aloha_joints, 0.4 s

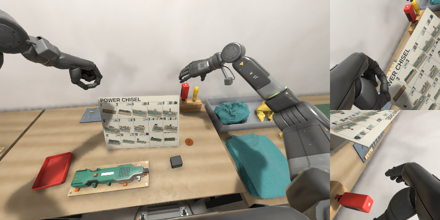R joints 74 45 -53 84 -89 67 110, 597 -206 305, 57 0 -82, 0 100 0, 96, tips 15 -12 123, 21 106 124, 4 106 125, -13 107 122, -28 102 104. L joints 90 58 -58 108 90 -85 15, 451 225 383, -1 0 -100, -82 57 1, 0, tips 16 -43 106, 20 -49 107, 7 -43 68, -10 -41 61, -21 -40 55. Torso joints 395. Base. Head -6 46. Camera 73 -8 629, 69 -7 -72, -10 -100 0
[1.568, 1.008, -1.020, 1.877, 1.571, -1.477, 0.269, 0.00, 0.016, -0.043, 0.106, 0.020, -0.049, 0.107, 0.007, -0.043, 0.068, -0.010, -0.041, 0.061, -0.021, -0.040, 0.055, 1.285, 0.781, -0.923, 1.460, -1.547, 1.165, 1.921, 1.00, 0.015, -0.012, 0.123, 0.021, 0.106, 0.124, 0.004, 0.106, 0.125, -0.013, 0.107, 0.122, -0.028, 0.102, 0.104, 0.395, 0.000, 0.000, 0.000, -0.097, 0.798]

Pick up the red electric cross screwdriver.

[1.568, 1.007, -1.020, 1.876, 1.570, -1.477, 0.268, 0.00, 0.019, -0.049, 0.102, 0.021, -0.044, 0.104, 0.007, -0.043, 0.068, -0.010, -0.041, 0.061, -0.021, -0.040, 0.055, 1.285, 0.749, -0.931, 1.404, -1.541, 1.170, 1.893, 0.96, 0.015, -0.004, 0.124, 0.021, 0.101, 0.125, 0.004, 0.100, 0.125, -0.013, 0.101, 0.122, -0.028, 0.099, 0.105, 0.395, 0.000, 0.000, 0.000, -0.098, 0.799]
